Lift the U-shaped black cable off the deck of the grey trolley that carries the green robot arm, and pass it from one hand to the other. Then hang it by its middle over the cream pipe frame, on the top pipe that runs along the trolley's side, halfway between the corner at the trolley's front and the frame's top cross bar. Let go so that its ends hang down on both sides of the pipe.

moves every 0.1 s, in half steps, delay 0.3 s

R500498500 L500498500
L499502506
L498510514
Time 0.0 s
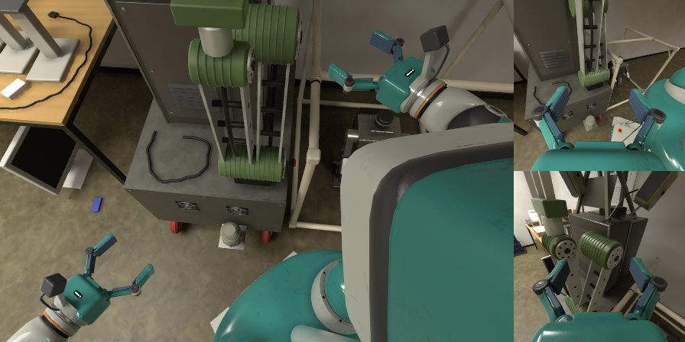C564 R541592354436507576576493565096e583572240 L437644278554525580583495445096e442576199

L494526529498500502500
L489542545495500503500
L486556563493498505500
L487566573491498507500
L490570579491498507500
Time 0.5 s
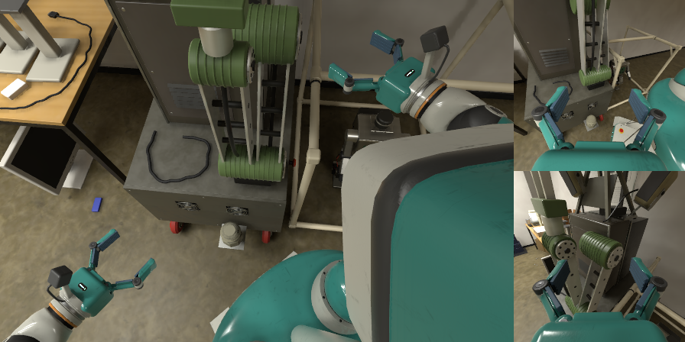C564 R541592354436507576576493565096e583572240 L436649282554526580583495445096e439578202

L492572582491498509500
L493572584489498508500
L495572584489496508492
L500572583488496510500
L502570583488496510484
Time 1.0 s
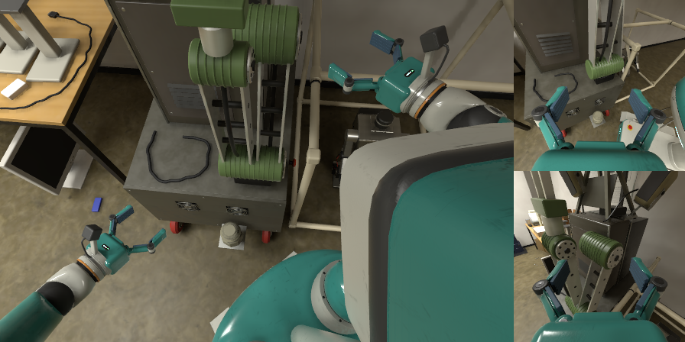C564 R541592354436507576576493565096e583572240 L433667302552536578584496446096e427588218

L503570583488496510500
L505572584486498510482
L508572582486498510500
L510570582488496512488
L512572581488496512500
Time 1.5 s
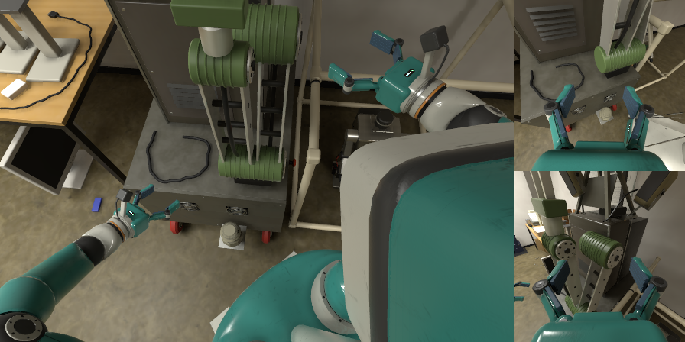C564 R541592354436507576576493565096e583572240 L433687325548548574585497447078e422601238

L514572579486496510486
L515574577486496510500
L517576577488498510487
L517578573488498510500
L517580571488496510500
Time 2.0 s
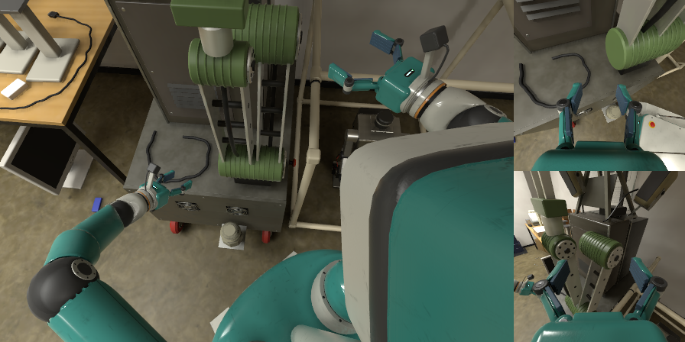C564 R541592354436507576576493565096e583572240 L436708346542561567586498449053e426617258

L518582566493496509500
L520582558495498505500
L516570543
L512552530
L507534519
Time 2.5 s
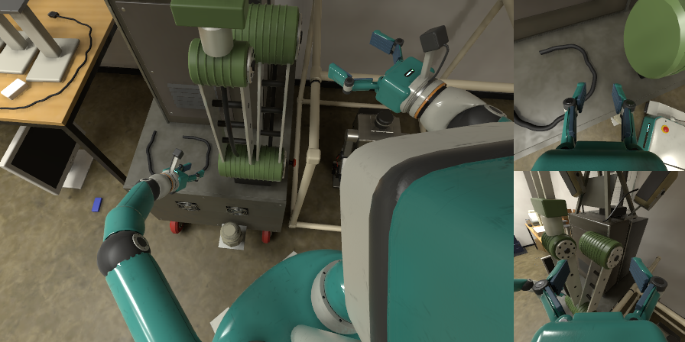C564 R541592354436507576576493565096e583572240 L441730365536570561587500450045e435640275

L502520510
L501508504
hold
hold
hold
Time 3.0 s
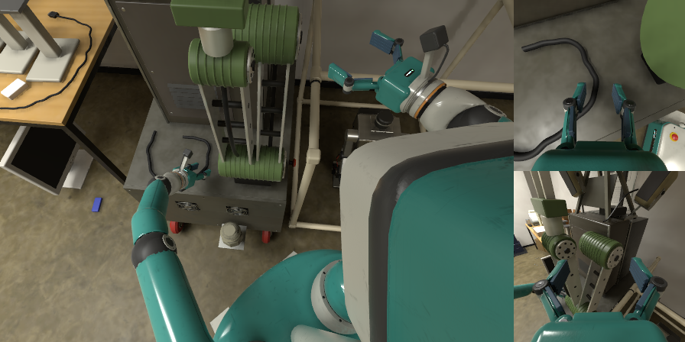C564 R541592354436507576576493565096e583572240 L444742371536571561587499450045e442659279

hold
hold
L500494500
hold
L500494500
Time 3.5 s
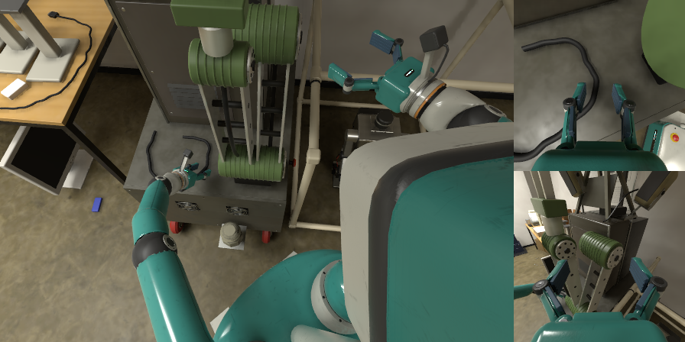C564 R541592354436507576576493565096e583572240 L444742371535571561587500450045e443660279

hold
hold
hold
L500500500
L498504502
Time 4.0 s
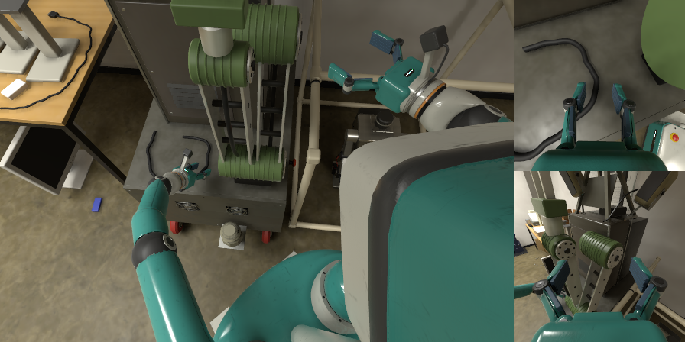C564 R541592354436507576576493565096e583572240 L444741371535571561587500450045e442659279

L498506502
L498508502
L497508504
L498508502500502502500
L498506502
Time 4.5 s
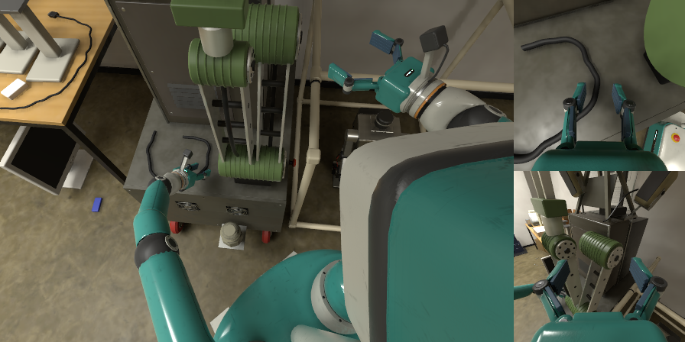C564 R541592354436507576576493565096e583572240 L443743371535571561587500450045e443661279

L500506502
L502508500
L500508500
L500508500
L500506500
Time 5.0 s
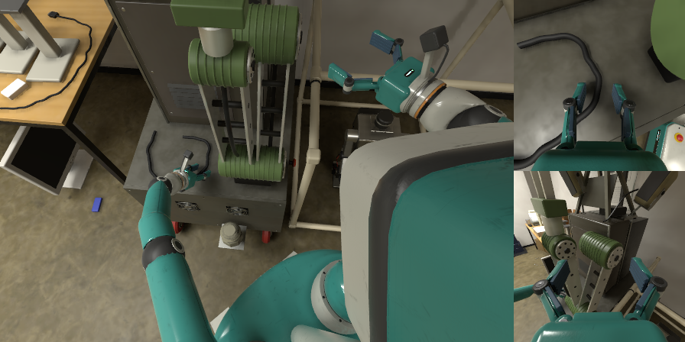C564 R541592354436507576576493565096e583572240 L443746372535571561586500450045e445667279

L500508500
L500498500
hold
hold
hold
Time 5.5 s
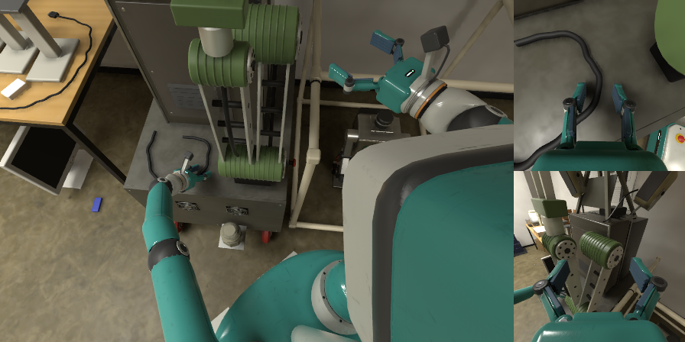C564 R541592354436507576576493565096e583572240 L443747372536571561586500450045e447672278

hold
hold
L502496500
L502494500500500500460
L500494500500500500460
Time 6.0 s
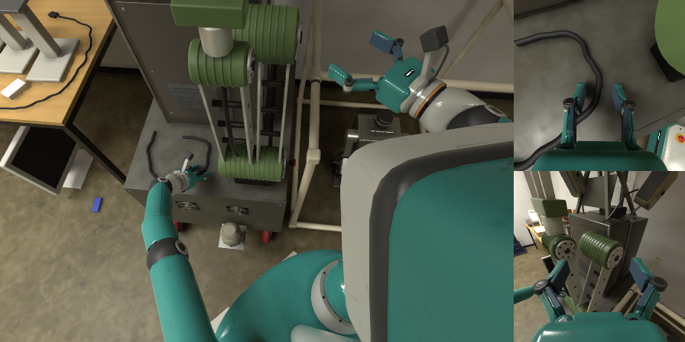C564 R541592354436507576576493565096e583572240 L443747372535571561586500450045e446671278

L500494500500500500460
L500496498500500500465
hold
hold
hold
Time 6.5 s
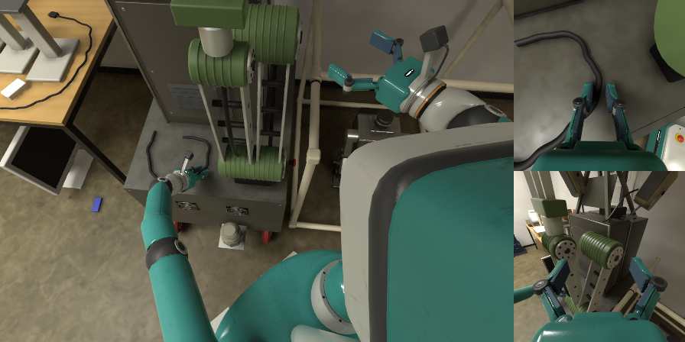C564 R541592354436507576576493565096e583572240 L443747372535571561586500450016e446670279

hold
hold
hold
L500490500
L500482500
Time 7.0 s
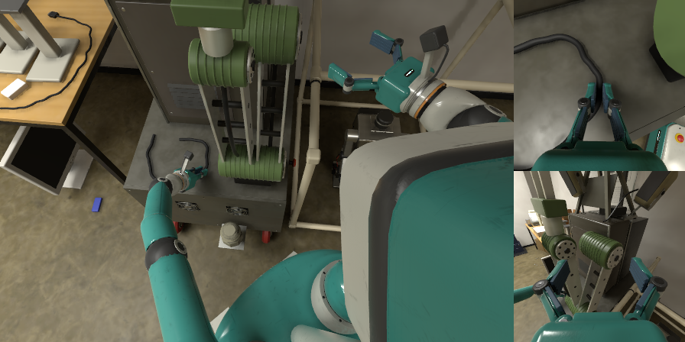C564 R541592354436507576576493565096e583572240 L443747372535571561586500450011e446670279

L500468500
L500456498
L500442498
L501432496500498498500
L501418494499492492500
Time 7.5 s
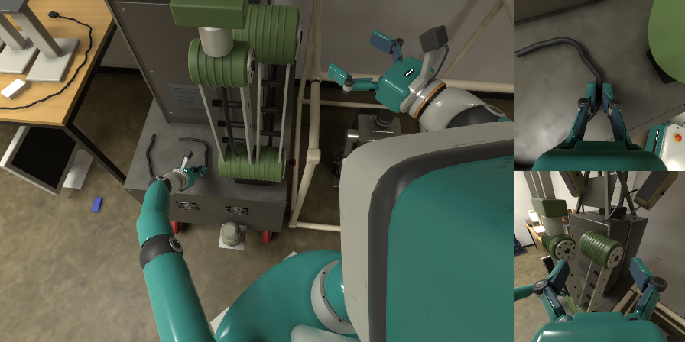C564 R541592354436507576576493565096e583572240 L443743372535571561586500450011e444665279

L502408490498486486500
L502404486497478479500
L502410484498474475500
L500418484498474475500
L501424482498474475500
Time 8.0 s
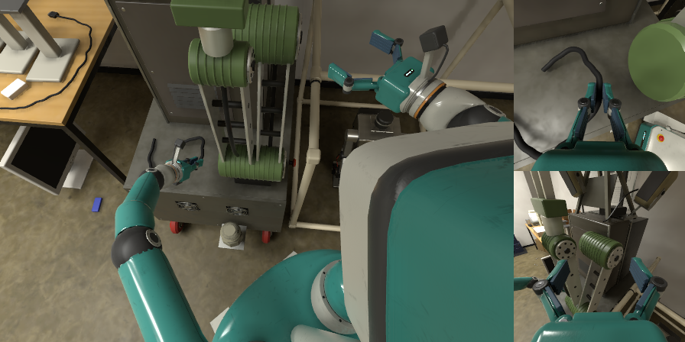C564 R541592354436507576576493565096e583572240 L443723370535569563590494457011e439643278

L499430482498474475500
L499436480498474475500
L499442480498474475500
R500498500 L499446480498474475500
R490504498496498499500 L499448478498474475500
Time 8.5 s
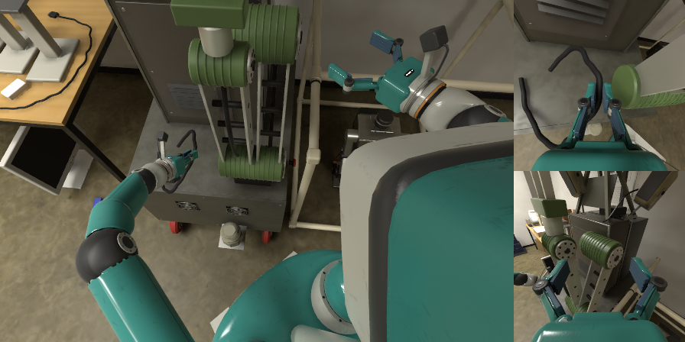C564 R541592354436507576576493565096e583572240 L443703366533562571594472480011e436623271

R478512499492494499500 L499450478498472475500
R460526494486490498500 L500452476498472475500
R445542490480486497500 L500456476498474475500
R434554482474482496500 L500458474498474475500
R429562475470480495500 L500458474498474475500
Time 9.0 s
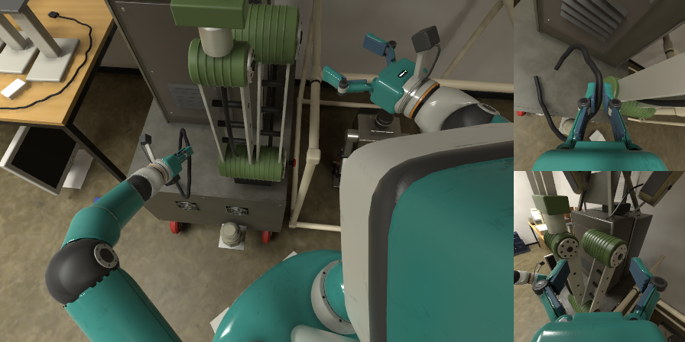C564 R538595354434510574574495567096e586572241 L442690360528556578587451504011e436609264

R430566467468478497500 L500460474498474475500
R433568461468478497500 L498462471498474475500
R437568460468478495500 L499464469498474475500
R438568458468478495500 L499464469498472475500
R438568456468476495500 L499464467496472475500
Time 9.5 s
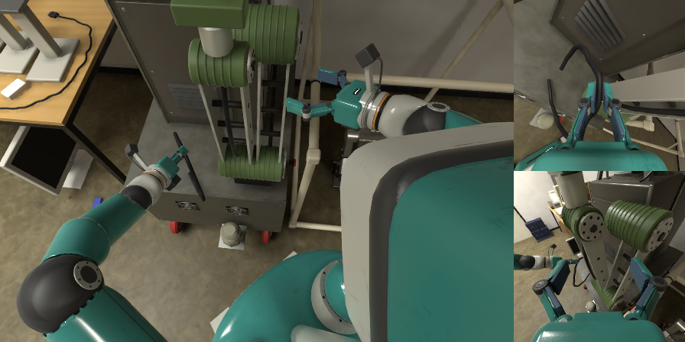C564 R520611348423530556562512578096e595573252 L442680353520552583570433525011e437599256

R440568454468476495490 L497466465496474475500
R442566453468478497500 L497466465498474475500
R442566453468478497481 L498466463498474475500
R442566453468478495500 L498466461498474475500
R443566451468478495479 L496468459497474477500
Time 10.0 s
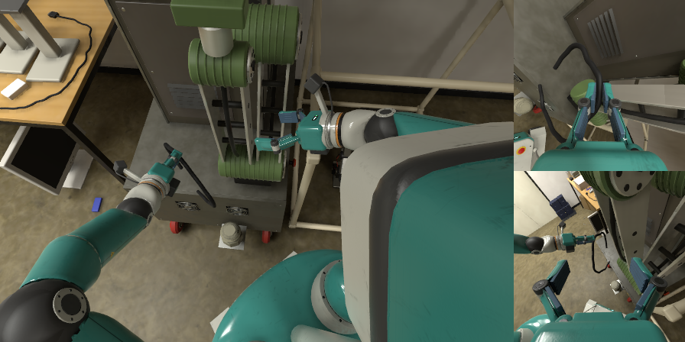C564 R503630337416546529546532583096e593570269 L441672344511551585545421542011e439589247

R443564451468478495500 L496472459499476480500
R444562453470478497483 L498474463499480482500
R446558457470480497500 L499478469498484486500
R449550464474482498500 L498482473498488488500
R460536474484488498500 L499486480499492492500
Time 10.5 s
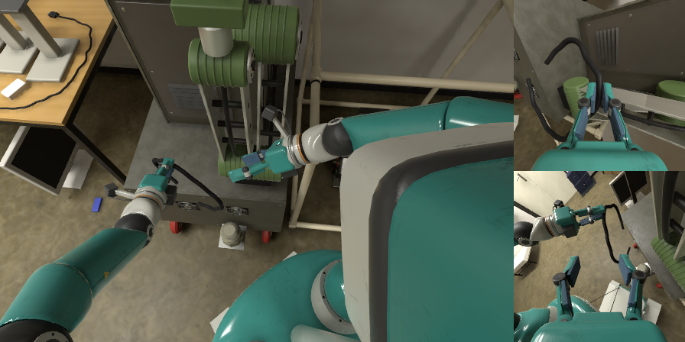C564 R488648324416554497532555578064e582569291 L440664334501551586516415550011e443581237

R470524483492494499500 L498490486501496496500
R481512489 L501494492500498498500
R489506494
hold
hold
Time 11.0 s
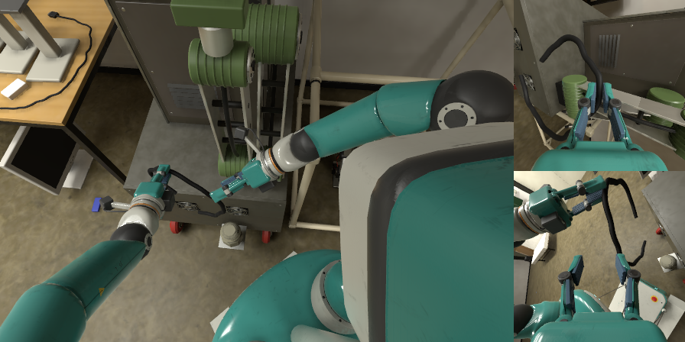C564 R477660316418553478524566571055e566573308 L440661328498551586505414551011e445578230

hold
R500496500
hold
R500494500
hold
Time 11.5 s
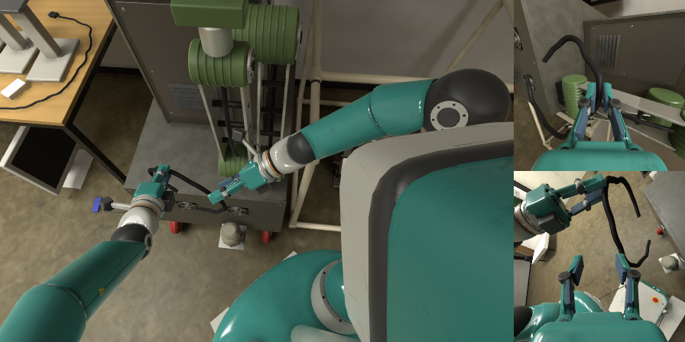C564 R476661316418553478524566571055e565574309 L440661328498551586505414551011e445578230

hold
hold
R498504502504498503500
R495512505509496505500
R493522509515492510500 L500496500
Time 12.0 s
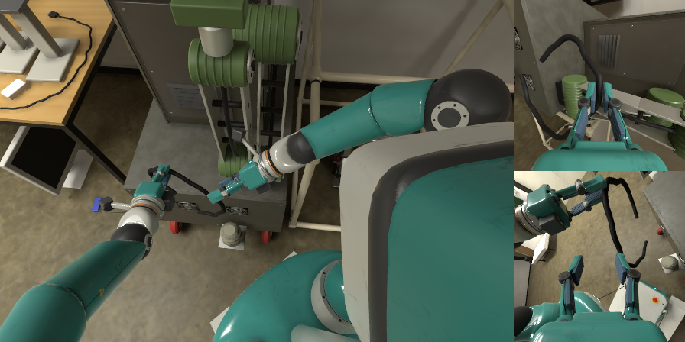C564 R475660316418553478524566571055e565574309 L440661328498551586505414551011e445578230

R490528511520490513500
R486530512524488516500
R482530509524488516491
R475532506520490513500
R469534503515492510485
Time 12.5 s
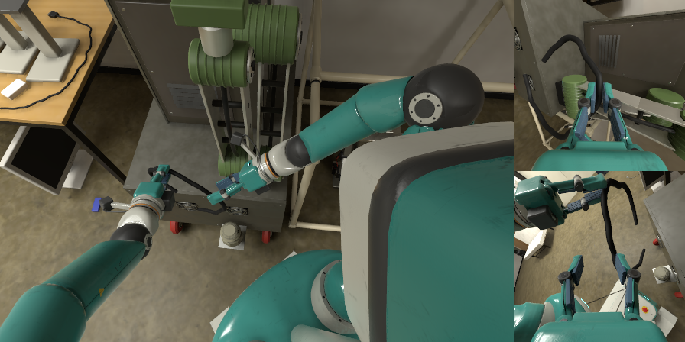C564 R473666318415549479514559580055e561577314 L440661329498551586505414551011e445578230

R470526499509496505500
R476516496
R486504496500500500500
hold
hold
